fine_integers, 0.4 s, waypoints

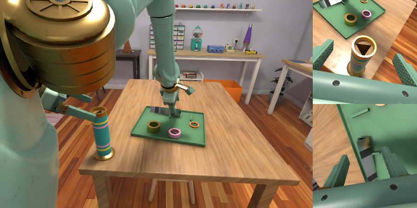R 469 -578 835, 33 -38 -86, -70 51 -49, 61. L 334 -227 944, 7 -82 -57, -100 -9 0, 110. Camera -165 -269 1192, 84 -29 -45, -32 -95 2
46867,-57838,83481,-12809,26097,-7545,6100,33414,-22681,94365,17242,-15801,9008,11000

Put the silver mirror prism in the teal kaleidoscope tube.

46929,-58281,83081,-12667,26166,-7490,5400,33477,-23125,93565,16844,-15423,9408,10200
